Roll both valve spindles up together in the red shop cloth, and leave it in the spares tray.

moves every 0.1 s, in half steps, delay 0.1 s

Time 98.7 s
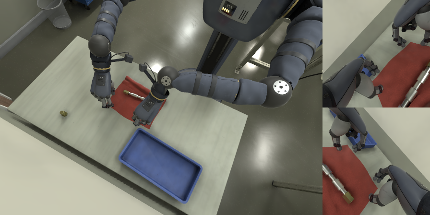C569 R452658317500600495492495400038t515520624i524572625m506572625r490540566l478539560e458615423 L487658298497600497568504573035t515478624i524428625m507428625r490460566l479461560e585601301

Rt500502500i500499500m500499500r500499500
R500500500i500501500r500500501
Rm500501501r500500501
R500502500 L500502502
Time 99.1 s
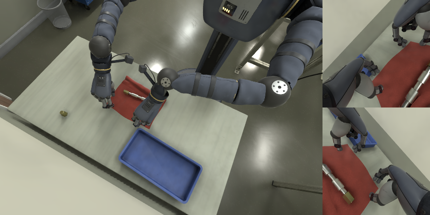C569 R452658317500600495491495400035t515522624i524572625m506571625r490540566l479539559e459616423 L487658297497600497568505573035t515478624i524428625m507428625r490460566l479461560e585601301

R500506502502500500500 L501506504
R501510504 L503512503502500498500
R503514503502500500500 L503514503
R500514502504500501500 L501512504503500497500
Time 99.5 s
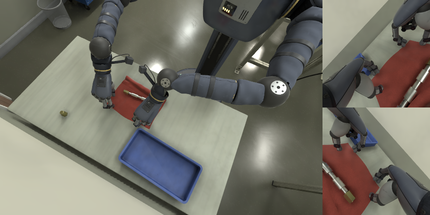C569 R452660318500600496491496400036t515521624i524572625m506572626r490540566l479539559e459616423 L488660298498600498568503573035t515478624i524428625m507428625r490460566l479461560e585602301

R500512500 L501510504
R500506500502500500500 L500508502
R502504502
hold
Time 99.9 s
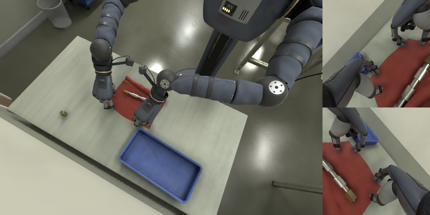C569 R453661318500600498492498400035t514522624i524572625m506572626r490540566l479539559e459616422 L488662299499600499568502573035t515478624i524428625m507428625r490460566l479461560e585602302

R500504500
hold
Rt501505500i500496500m500494500 Lt500495500i500504500m500505500
hold
Ri500496500m500494499 Li500504500m500505500
R500504500t500504500i500496500m500494499 Lt500496500i500504500m500505500
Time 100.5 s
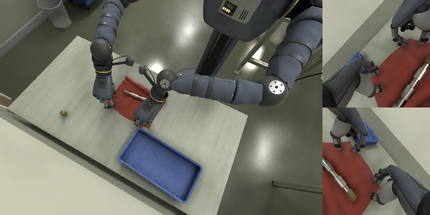C569 R453661318500600498492498400026t515526624i524568625m506566625r490540566l479539559e459616422 L488662299499600499568502573027t514474624i524432625m507433625r490460566l479461560e585602302

Rt500504500i500496500m500495500 L502502500i500504500m500505500
R498504502t500504500i500496500m500496500 Lt501496500i500504500m500505500
R499504504t500504500i500496500m500496500 L502502500t500496500i500504500m500505500
Rt500504500i500496500m500495500 L502502502t500496500i500504500m500505500
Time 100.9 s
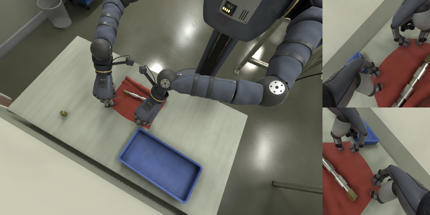C569 R453661319500600498492498400017t515530624i524563625m506560625r490540566l479539559e459616423 L488662299499600499568502574018t515471624i524437625m507439625r490460566l479461560e585602301

R499506504t500504500i500496500 L502502502t500495500i500504500m500505500
R499506504t500505500i500496500m500495500 L502502502t500495500i500504500m500506500
R501506504t500505500i500496500m500495500 L502504502t500495500i500504500m500506500
R501504504t499505500i500496500m500495500 L502504502t500495500i500504500m500506500
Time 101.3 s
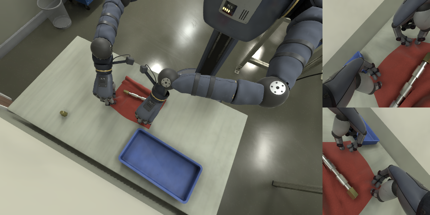C569 R453661320500600498491498400007t515535624i524558625m506554625r490540566l479539559e459616424 L489662300498600499568502574007t515466625i524442625m507446626r490460566l479461560e585603301

R501504504t500505500i500496500m500495500 Lt500494500i499504501m500506500
Rt500505500i500495500m500495500 L500504500t500494499i499505500m500506499
R500504500t500505500i500495500m500495500 L500504500t500493500i500506500
Rt500506500i500495500 Lt500493500i500507499
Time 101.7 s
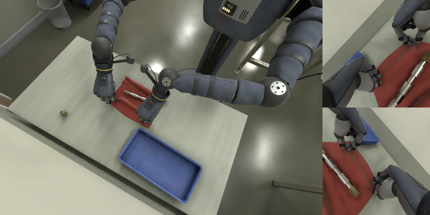C569 R453661320500600498491498400000t515538625i524553626m507549626r490540566l479539559e459616425 L489662301498600499568502573000t515462625i524447626m507452625r490460566l479461560e586602301

Rt500508499i500495499 Lt500493500i500506499
Rt500505498 Lt500491499
Rt500509497i499497499m499495497r500500499 Lt500492497i499503499m499504498r500500499
Rt501513495i498497499m499493496r500500497l500500498 Lt501486495i498506498m499506497r500500497l501499498
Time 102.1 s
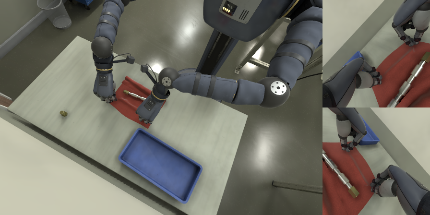C569 R453661320500600498492498400000t515540625i524549625m507549626r490540566l479539559e459616425 L489661301498600499568502573000t515460626i524451625m507451626r490460566l479461560e586602301

Rt501515495i498496499m499492496 Lt501483494i497507497m499508496
Rr500500497l501500497 Lr500500497l501500497
Rr500500497 Lr500500497l500500497
Rm499496498r500500497l501500498 Lr500500497
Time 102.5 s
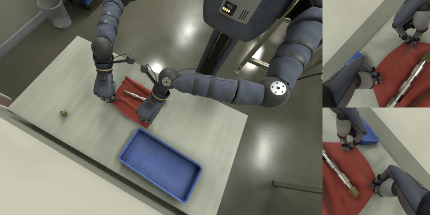C569 R453661320500600498492498400000t516544624i524550626m506545625r490540562l479539556e459616425 L489661301499600499568502574000t515459626i523452625m508452626r490460562l479461556e586602301

Rr500500497l500500498 Lr500500497l500500498
R498502500r500500497l500500498 L500502500r500500497l501499498
R498496500l500500498 L500496500l501499498
R500490500r500501498l500501498 L500490500r500499497l500499498
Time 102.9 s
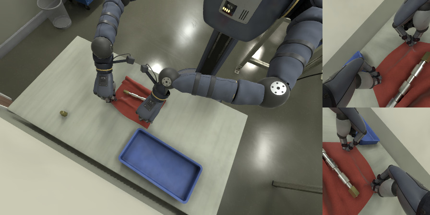C569 R453661321500600498492498400000t516544624i524550626m505544624r491540559l479539554e459616425 L489661301499600499568502574000t515459626i523452625m508452626r490460559l479460553e586602301

R500482502i498494497 L500486500t501484495l500499498
R502480502r499501498l500501499 L500484502e498500500
R502482502r499501499l500501499 L501484504r500499499l500499499
R500488502l500501499 L501488504t500497499i500498501m498498500r499498500l500499500
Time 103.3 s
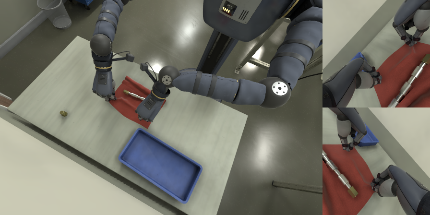C569 R453658321500600498492498400000t516545624i524551626m505544624r490541557l479541552e458615425 L489658301499600499568502574000t515459626i523452625m508452626r490459557l479459551e586602301

Rr500501499 Lt500498498m498498499r500500504l500501503
Rr500502499 Lt500498499i500499500r500501506l501502505
Lt500497499r500501506l501502506
Lt501492498i500502499m500503499l500501503
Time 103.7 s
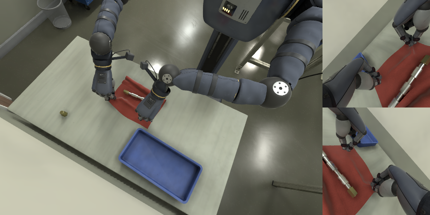C569 R453657321500600498491498400000t516545624i524551626m505544624r490543556l478542551e458615425 L489657301499600499568502574000t515460625i523451625m506450625r490459562l479460556e586601300

Li500501499r500500501
Lt501493498m500502499r500500499l500500499
Lt501496498i500499500m500500499r500501500l501500500
Lr500500501l501500501
Lt501494498m500501499
Lt501489497i499501499m499504499r500499499l500500499
